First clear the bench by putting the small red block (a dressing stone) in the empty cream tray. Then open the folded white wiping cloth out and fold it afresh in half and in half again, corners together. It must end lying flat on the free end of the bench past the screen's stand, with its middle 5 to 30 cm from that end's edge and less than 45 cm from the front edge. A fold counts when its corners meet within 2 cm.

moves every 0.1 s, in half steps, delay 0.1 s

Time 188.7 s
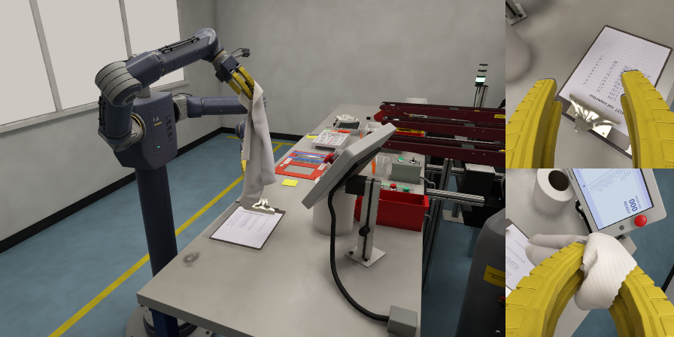C522 R501555552567572482524457413001e404535500 L500650602520559422402503478071e504603733

R543438522504508491500 L491486463474478486500
R543440522504508491500 L491486463474478484500
R541438521505508489500 L491486463474478484500
R543438522505508489500 L491486463474480484500
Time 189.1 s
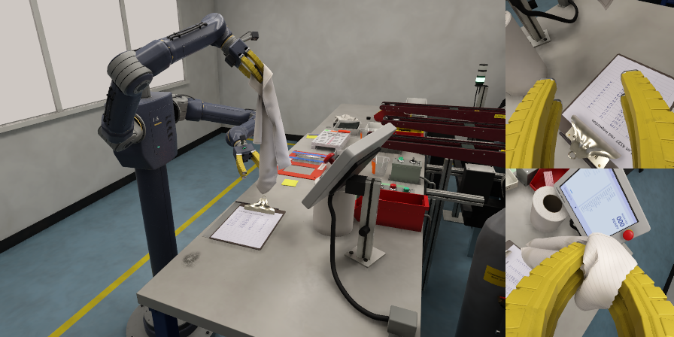C522 R510541557570569481516459410001e411529509 L498646595537541417408507463071e503623727

R541438521505508489500 L491488463474480486500e476596445
R540442523505506489500 L490488465474478486500e473594439
R525464512 L488488464474478484500e466594434
L489488462474478484500e462592434
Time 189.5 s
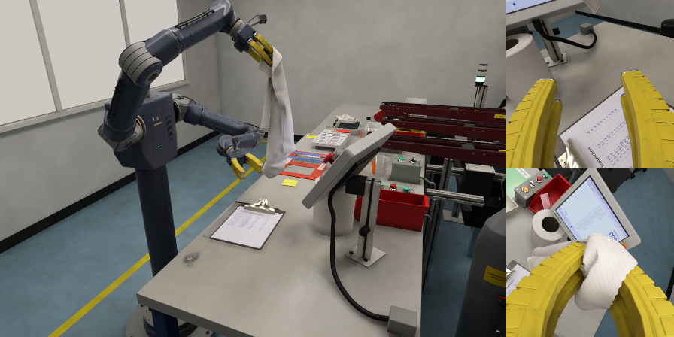C522 R519529561573565480508462408001e416524518 L496643587553521418415508448071e499642716

L489488462474478484500e456586432
L489488462474478484500e454578431
R499500502 L490488465474478484500
L488488464476480485500
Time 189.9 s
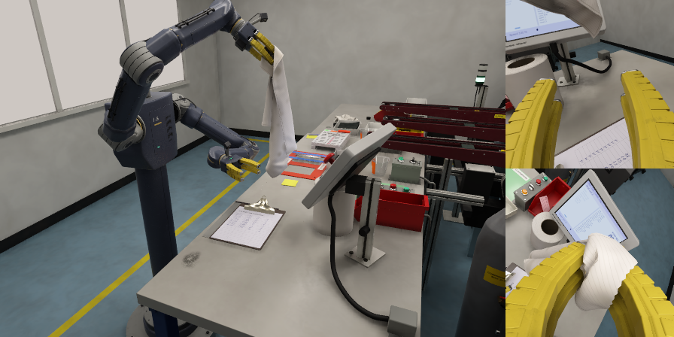C522 R519528561574564480508462408001e417524519 L494640579566499425425506434071e490659702

L488488464476480485500
L489490466475480487500
L492494479484488491500
hold
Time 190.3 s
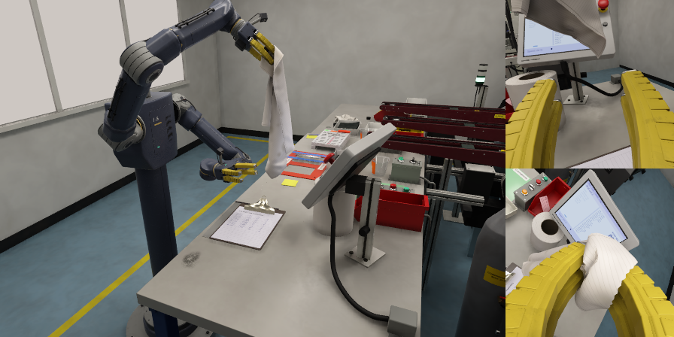C522 R519528561574564480508462408001e417524519 L492638572575480437436500423071e480671688

hold
hold
hold
hold
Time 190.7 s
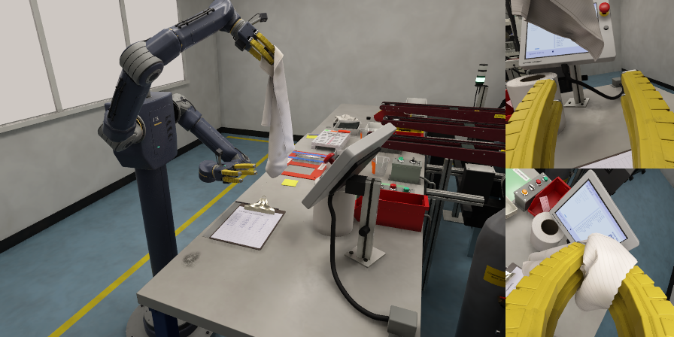C522 R519528561574564480508462408001e417524519 L492637572575479437436500423071e479672686

hold
hold
hold
hold
R500500500500502500500
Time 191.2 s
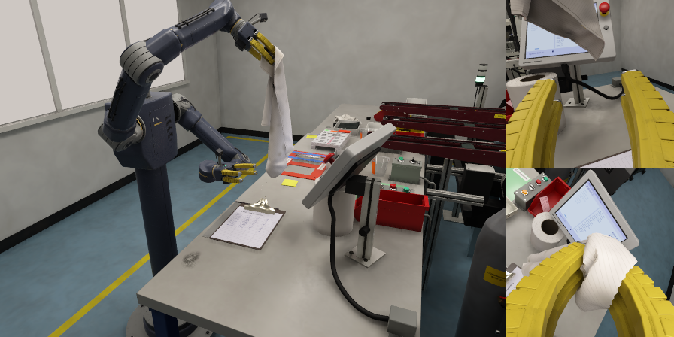C522 R519528561574564480508462408001e417524519 L492637572575479437436500423071e479672686

hold
hold
hold
hold
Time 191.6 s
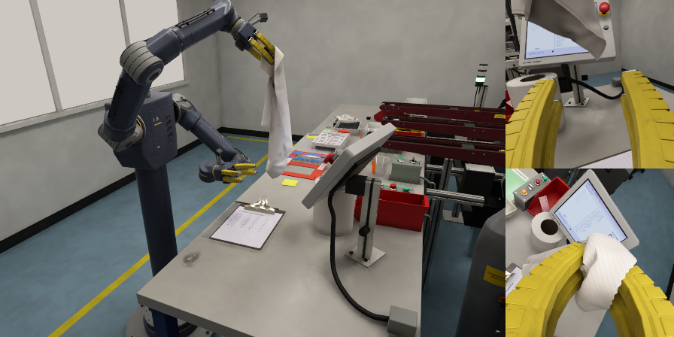C522 R519528561574564479507462408001e417523520 L492637572575479437436500423071e479672686

hold
hold
hold
hold
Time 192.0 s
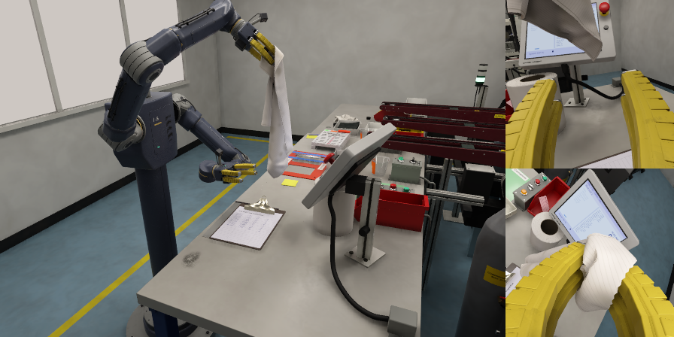C522 R519528561574564479507462408001e417523520 L492637572575479437436500423071e479672686

hold
hold
hold
hold
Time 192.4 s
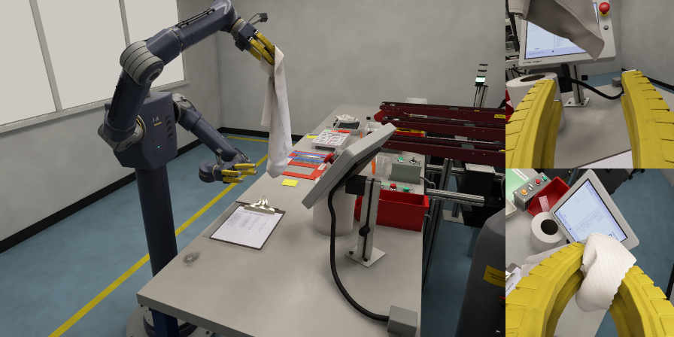C522 R519528561574564479507462408001e417523520 L492637572575479437436500423071e479672686

hold
hold
hold
hold
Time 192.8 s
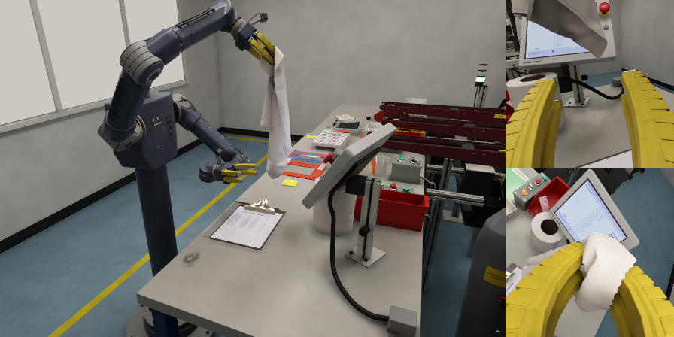C522 R519528561574564479507462408001e417523520 L492637572575479437436500423071e479672686

hold
hold
hold
hold
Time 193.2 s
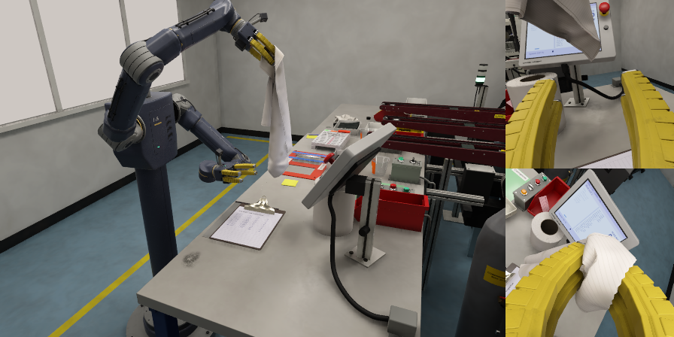C522 R519528561574564479507462408001e417523520 L492637572575479437436500423071e479672686

hold
hold
hold
hold
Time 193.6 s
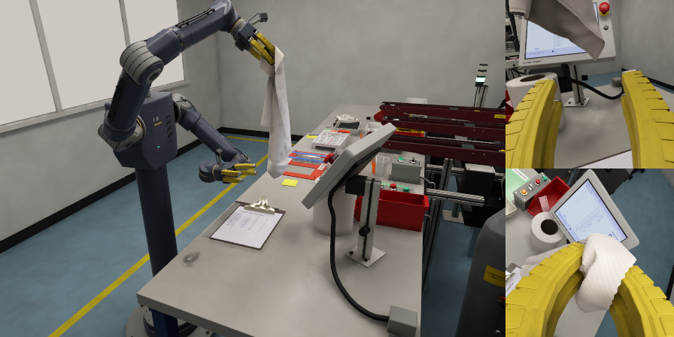C522 R519528561574564479507462408001e417523520 L492637572575479437436500423071e479672686

hold
hold
hold
hold
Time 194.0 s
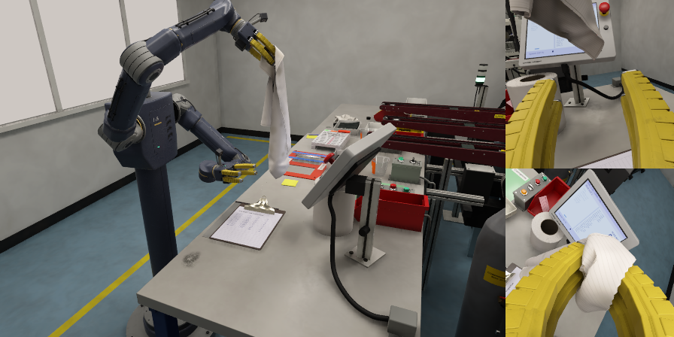C522 R519528561574564479507462408001e417523520 L492637572575479437436500423071e479672686

hold
hold
hold
hold
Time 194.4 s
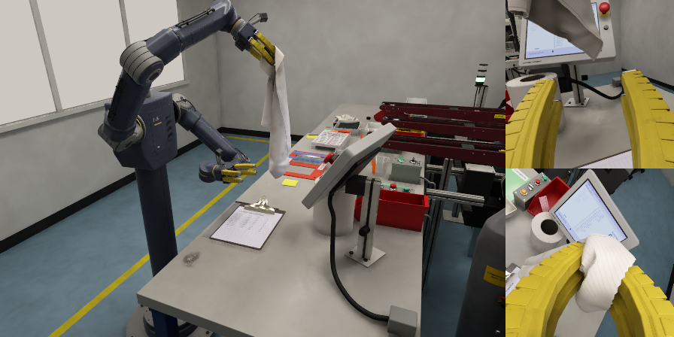C522 R519528561574564479507462408001e417523520 L492637572575479437436500423071e479672686

hold
hold
hold
hold
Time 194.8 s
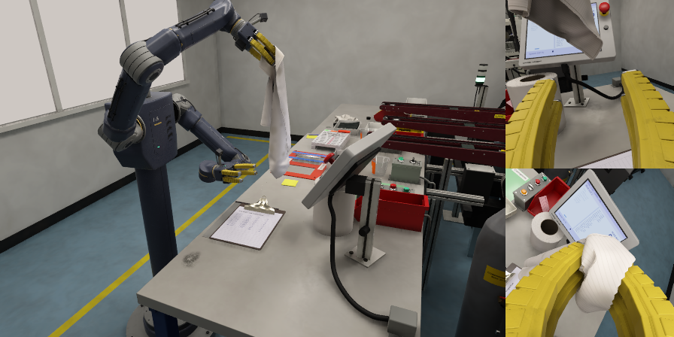C522 R519528561574564479507462408001e417523520 L492637572575479437436500423071e479672686

hold
hold
hold
hold
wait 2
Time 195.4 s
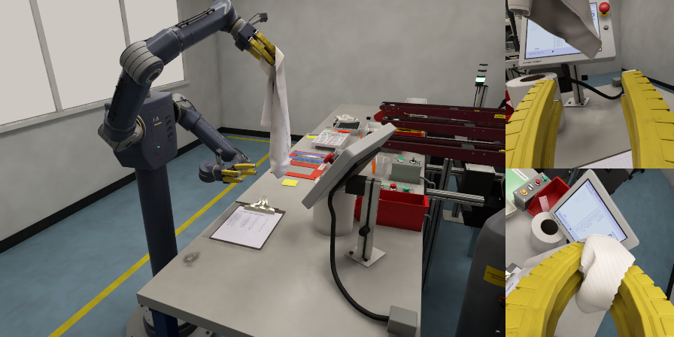C522 R519528561574564479507462408001e417523520 L492637572575479437436500423071e479672686

hold
hold
hold
hold
hold
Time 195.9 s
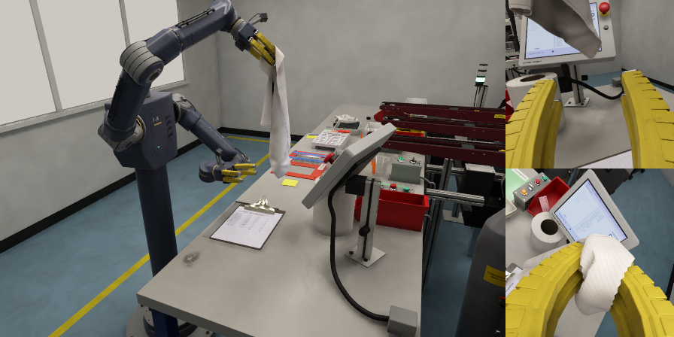C522 R519528561574564479507462408001e417523520 L492637572575479437436500423071e479672686

hold
hold
hold
hold
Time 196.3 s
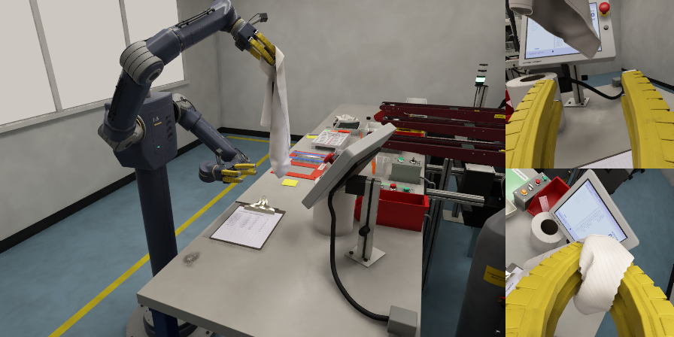C522 R519528561574564479507462408001e417523520 L492637572575479437436500423071e479672686

hold
hold
hold
hold
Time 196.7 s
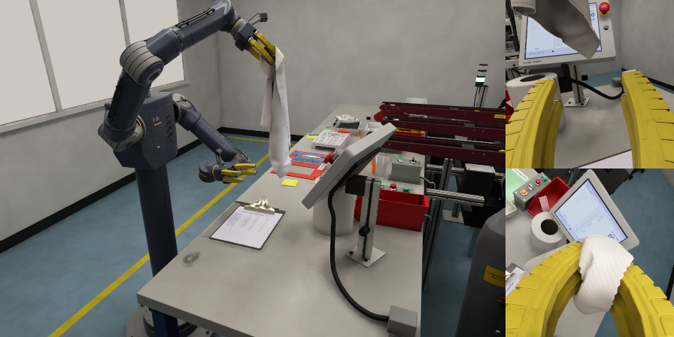C522 R519528561574564479507462408002e417523519 L492637572575479437436500423071e479672686

hold
hold
hold
hold
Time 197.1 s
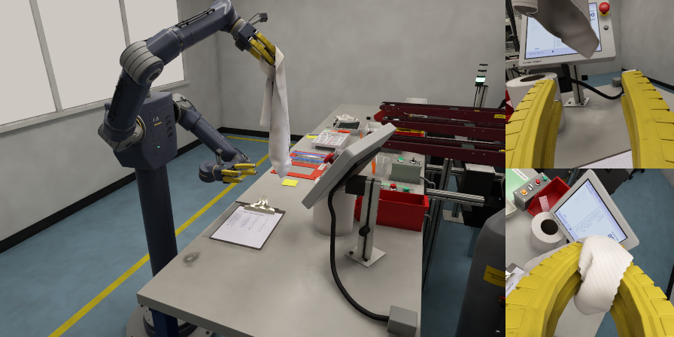C522 R519528561574564479507462408002e417523520 L492637572575479437436500423071e479672686

hold
hold
hold
hold
hold
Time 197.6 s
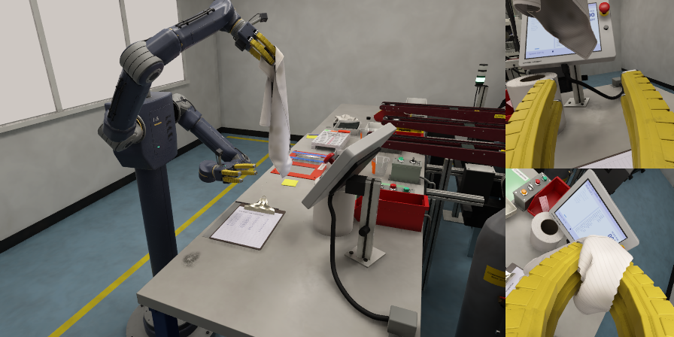C522 R519528561574564479507462408002e417523520 L492637572575479437436500423071e479672686

hold
hold
hold
hold
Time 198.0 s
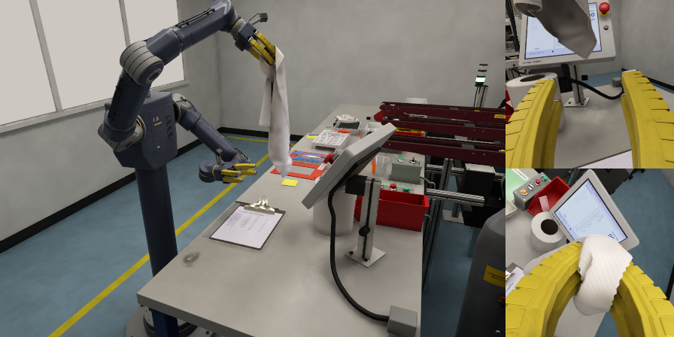C522 R519528561574564479507462408001e417523520 L492637572575479437436500423071e479672686

hold
R503500499511510496500
R507500499523520493500
R507500499527522493500
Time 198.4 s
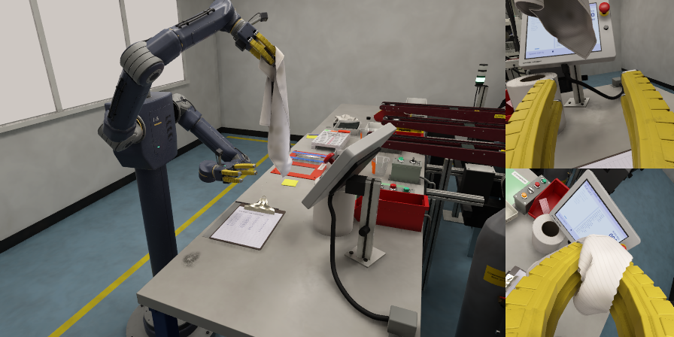C522 R520528561574564479502467406002e417524519 L492637572575479437436500423071e479672686

R506500501527522493500
R506500501526524492500
R506500501526524492500
R506500501527524493500
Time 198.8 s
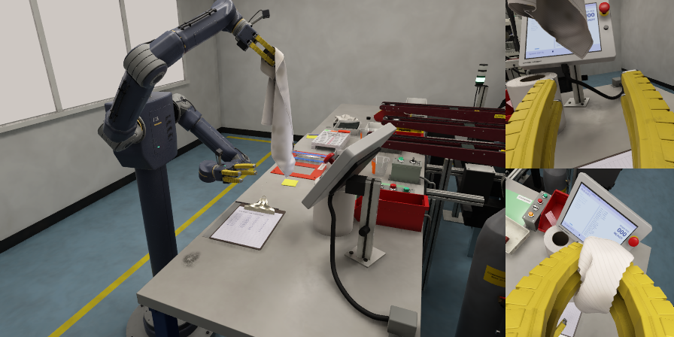C522 R521528561574564479484487402001e419525520 L492637572575479437436500423071e479672686

R507500499527524493500
R508500501526524492500
R505500502526522492500
R506500501526522492500
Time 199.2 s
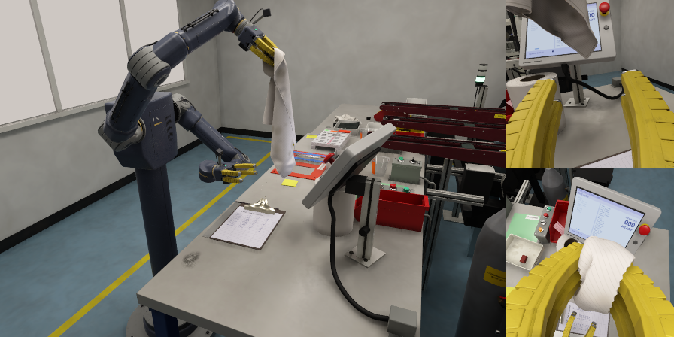C522 R522528561574564479467508406001e422527520 L492637572575479437436500423071e479672686

R507500499527524493500
R506500501527524493500
R506500501526524492500
R507500499526524492500
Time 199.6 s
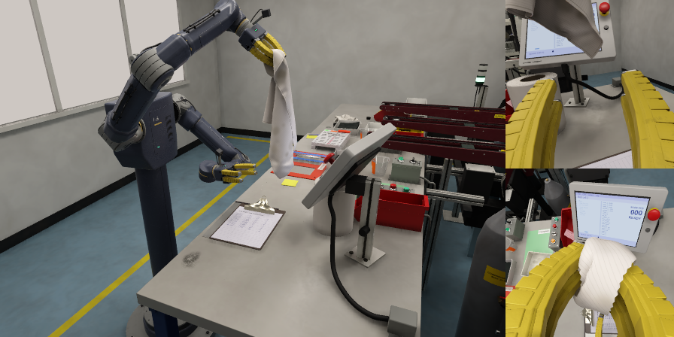C522 R524528561574564479452528417002e424529520 L492637572575479437436500423071e479672686

R506500501526522492500
R503500499515514496500
R501500498505504498500
hold
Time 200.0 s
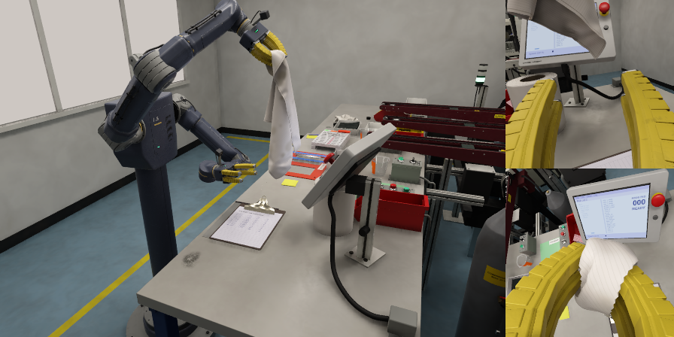C522 R525529561574564479443542429001e426530521 L492637572575479437436500423071e479672686

hold
hold
hold
hold
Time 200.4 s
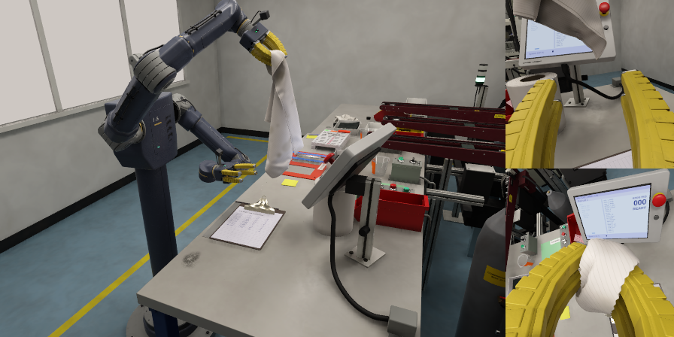C522 R525529561574564479444542429001e426530520 L492637572575479437436500423071e479672686

hold
hold
hold
hold
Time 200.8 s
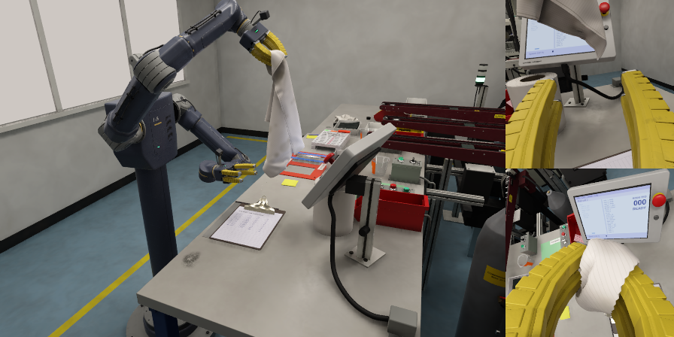C522 R525529561574564479444542429001e426530520 L492637572575479437436500423071e479672686

hold
hold
hold
hold
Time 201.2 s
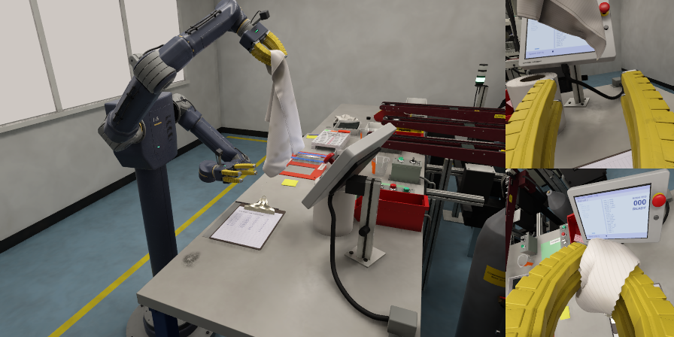C522 R525528561574564479444542429002e426530520 L492637572575479437436500423071e479672686

hold
hold
hold
hold
hold
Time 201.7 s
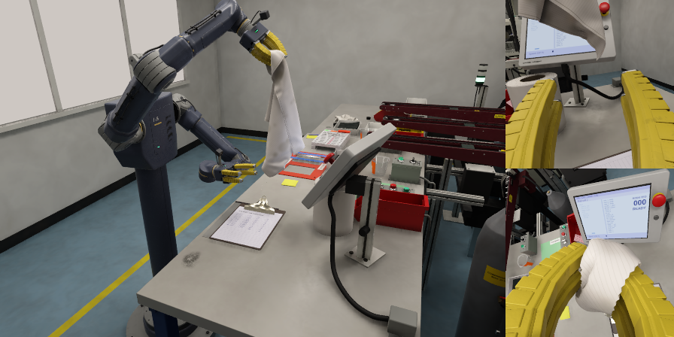C522 R525529561574564479444542429002e426530520 L492637572575479437436500423071e479672686

hold
hold
hold
hold
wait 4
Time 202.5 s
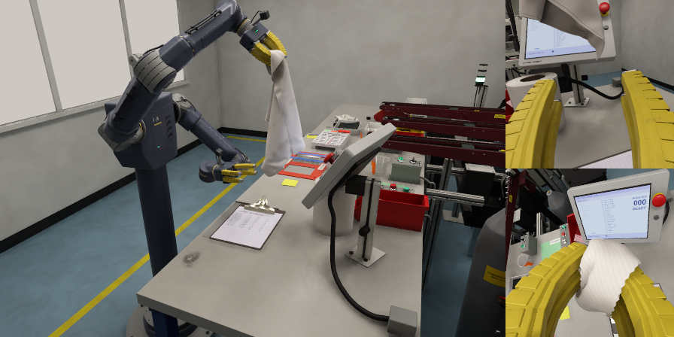C522 R525529561574564479444542429002e426530520 L492637572575479437436500423071e479672686

hold
hold
hold
hold
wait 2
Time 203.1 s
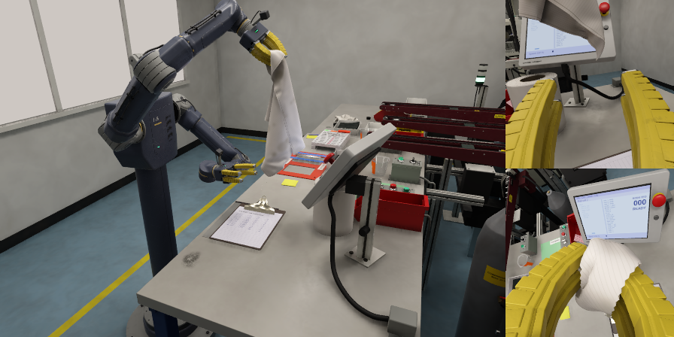C522 R525529561574564479444542429002e426530520 L492637572575479437436500423071e479672686

hold
hold
hold
hold
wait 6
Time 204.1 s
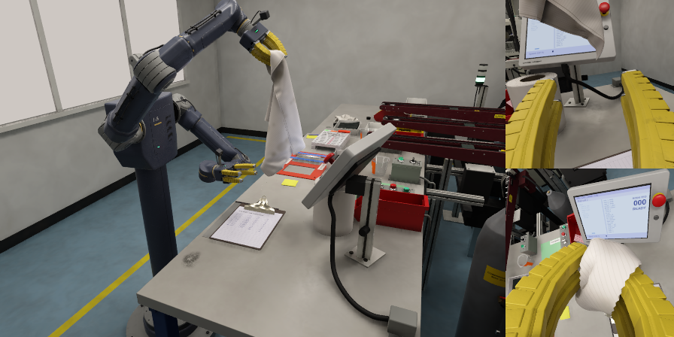C522 R525529561574564479444542429002e426530520 L492637572575479437436500423071e479672686

hold
hold
hold
hold
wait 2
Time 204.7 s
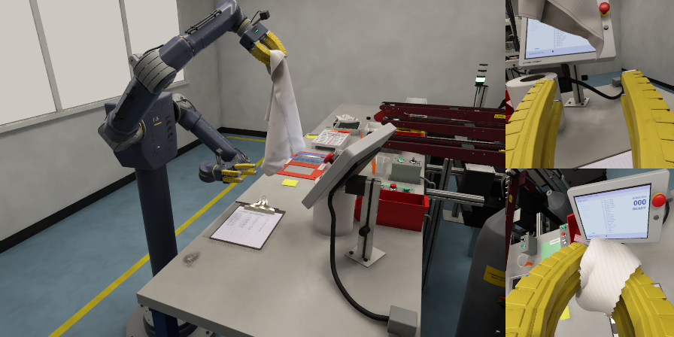C522 R525529561574564479444542429002e426530520 L492637572575479437436500423071e479672686

hold
hold
hold
hold
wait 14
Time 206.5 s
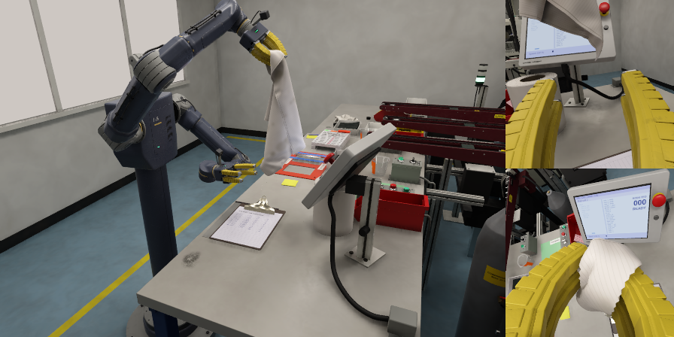C522 R525529561574564479444542429002e426530520 L492637572575479437436500423071e479672686

hold
hold
hold
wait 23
L507490484491490505497e485508465
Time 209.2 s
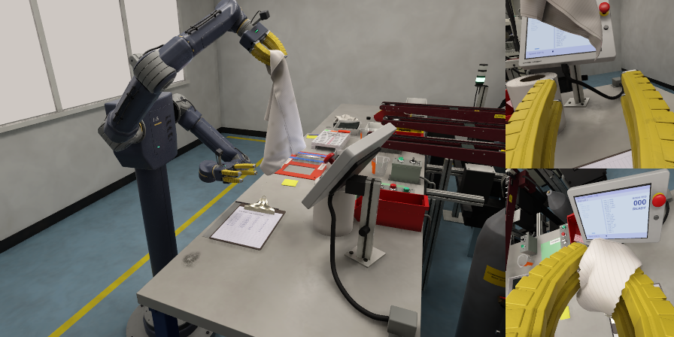C522 R525529561574564479444542429001e426530520 L492637572575479437436500423071e479672686

L514482469484482510500
L516478461481480513500
L517476462479480512500
L517476462479480512500
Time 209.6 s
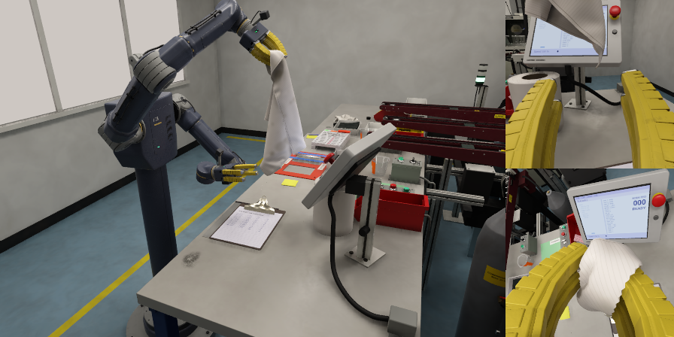C522 R525529561574564479444542429001e426530520 L494634567582478447444489418071e474675675

L516476461482480511500
L516478461482480511493e457496415
L517476462479480512491e459490416
L517476462479480512500
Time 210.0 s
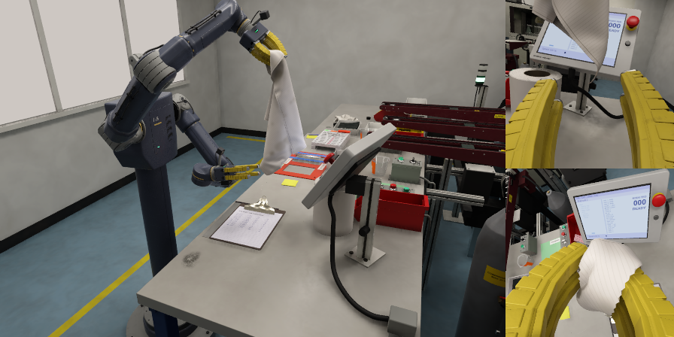C522 R525528561574564479444542429001e426530520 L498629558590479463458473413066e464677657

L514480465482482511500
L508488477489488506500
L503496493497496503500
hold
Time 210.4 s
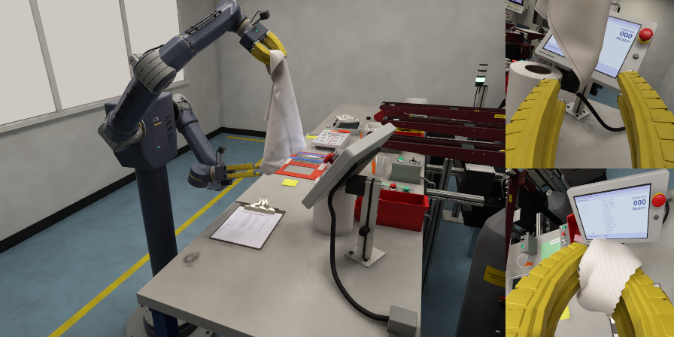C522 R525529561574564479444542429001e426530520 L501625551596482477472459413063e456674642

hold
hold
hold
hold
hold
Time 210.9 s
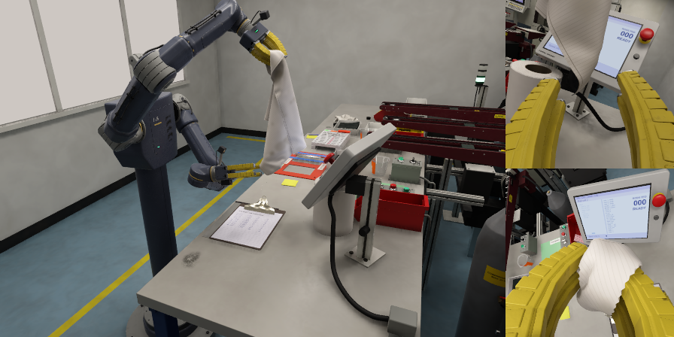C522 R525529561574564479444542429001e426530520 L501625551596483477472459413063e456674642

hold
hold
hold
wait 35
L515506505
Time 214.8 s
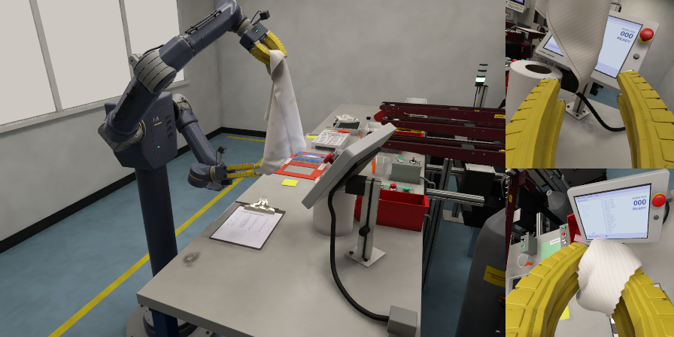C522 R525529561574564479444542429001e426530520 L501625551596483477472459413063e456674642

L532510506503502497500
L537508501514506493500
L533500495522510490500e555478534
L530494492525512489500e561470534
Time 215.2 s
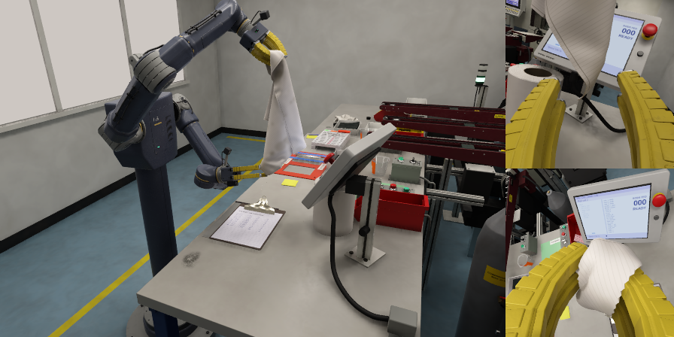C522 R525529561574564479444542429001e426530520 L507627552594481473468466412063e460673645

L528492491525512489500e558468533
L518494495517508492500
hold
hold
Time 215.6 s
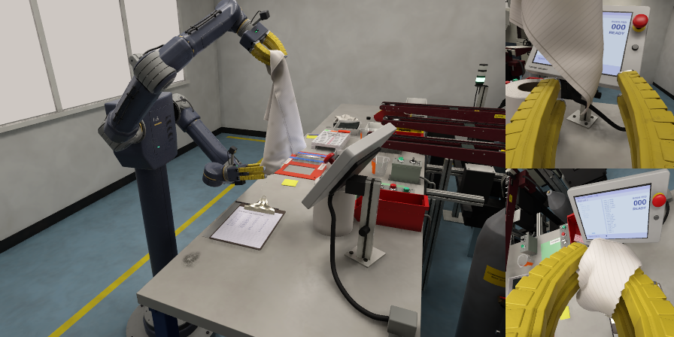C522 R525529561574564479444542429001e426530520 L512626550591479464460481410063e471668651

hold
hold
hold
hold
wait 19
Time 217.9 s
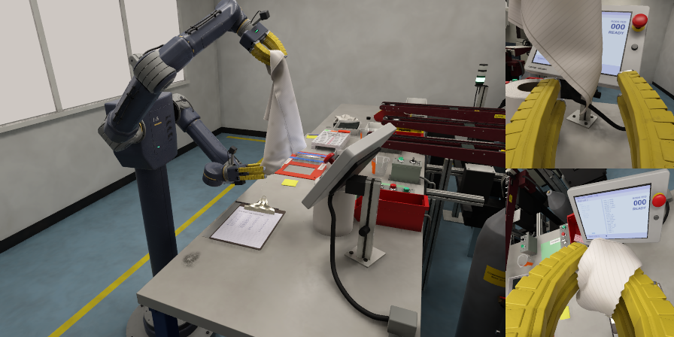C522 R525529561574564479444542429001e426530520 L512626550591480464460481410063e471668652

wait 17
L500500500500500500460
L500500500500500500460
L500500500500500500460
hold
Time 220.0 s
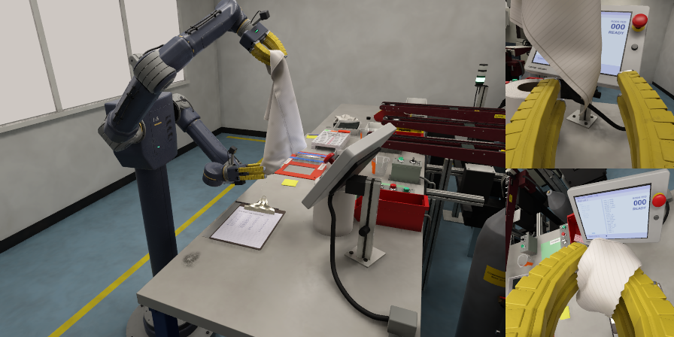C522 R525529561574564479444542429001e426530520 L512626550591480464460481410063e471668652

hold
L500500500500500500460
L500500500500500500460
hold
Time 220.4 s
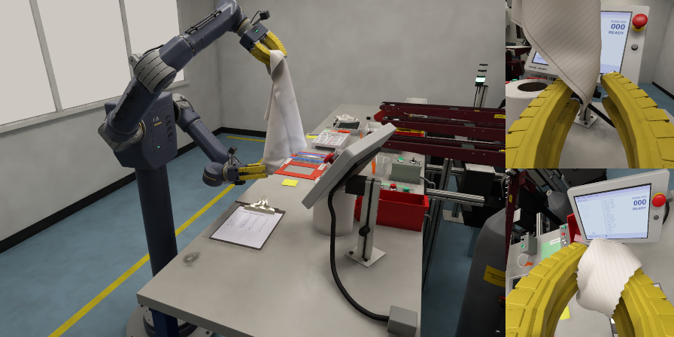C522 R525529561574564479444542429001e426530520 L512626550591480464460481410021e471668652

hold
hold
hold
hold
